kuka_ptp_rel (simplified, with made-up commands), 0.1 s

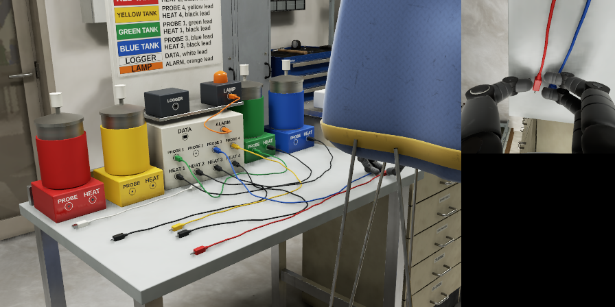R joints 69 86 -111 114 -57 -28 115, 407 -668 9, 0 -21 -98, 100 -1 0, 16, tips 0 -21 159, 15 19 161, -15 17 159. Torso joints 857. Base. Camera -270 896 575, 62 -73 -28, -77 -64 -3

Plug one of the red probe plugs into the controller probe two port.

PTP_REL {A1 -0.03, A2 0.07, A3 0.09, A4 -0.33, A5 0.09, A6 0.22, A7 -0.37}
GRIP(20.4)
SET_middle({middle_x 0.0, middle_y 1.2, middle_z 1.1})
